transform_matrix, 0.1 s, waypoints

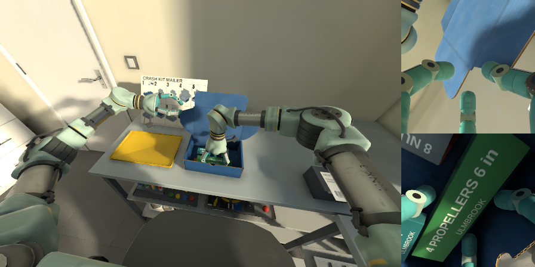R 488 15 891, -12 0 -99, -99 -2 12, 64, tips 0 -45 147, 32 20 145, -31 20 146. L 604 195 1089, 24 -94 -24, 34 32 -89, 33, tips 0 24 146, 21 -12 146, -21 -12 147. Base. Head 9 42. Camera 110 16 1412, 73 12 -67, 16 -99 0
right matrix: 0.017 -0.993 -0.121 0.488 -1.000 -0.018 0.003 0.015 -0.005 0.121 -0.993 0.891; gripper: 0.064; thumb: 0.000 -0.045 0.147; index: 0.032 0.020 0.145; middle: -0.031 0.020 0.146
left matrix: -0.910 0.338 0.241 0.604 -0.131 0.316 -0.940 0.195 -0.394 -0.886 -0.243 1.089; gripper: 0.033; thumb: 0.000 0.024 0.146; index: 0.021 -0.012 0.146; middle: -0.021 -0.012 0.147
base: 0.000 0.000 0.000
head: 0.166 0.733

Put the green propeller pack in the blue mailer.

right matrix: 0.018 -0.993 -0.119 0.487 -1.000 -0.019 0.005 0.015 -0.008 0.119 -0.993 0.891; gripper: 0.071; index: 0.038 0.022 0.146; middle: -0.038 0.022 0.146
left matrix: -0.909 0.340 0.241 0.604 -0.129 0.320 -0.939 0.196 -0.396 -0.885 -0.247 1.089; gripper: 0.032; index: 0.021 -0.013 0.146; middle: -0.020 -0.012 0.146
head: 0.161 0.733
